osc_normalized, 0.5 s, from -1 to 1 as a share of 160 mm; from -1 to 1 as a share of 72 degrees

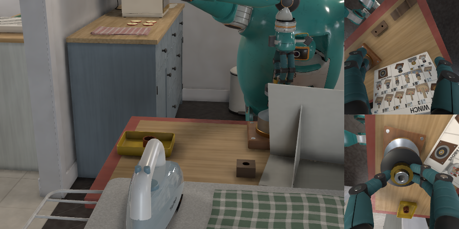R 407 -147 201, 0 0 -100, 100 7 0, 34, tips 0 -27 145, 12 24 146, -12 25 146. L 479 151 303, 0 0 -100, 75 67 0, 126, tips 0 75 145, 12 -74 147, -12 -74 147. Camera 1777 -532 610, -93 4 -35, 4 100 0

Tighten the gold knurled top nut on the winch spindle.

[0.000, 0.000, 0.000, 0.000, 0.000, 0.000, 0.32, 0.000, -0.204, 0.072, 0.000, 0.163, 0.050, 0.000, 0.170, 0.052, 0.000, 0.000, 0.000, 0.000, 0.000, 0.000, -1.00, 0.000, 0.000, 0.000, 0.000, 0.000, 0.000, 0.000, 0.000, 0.000]
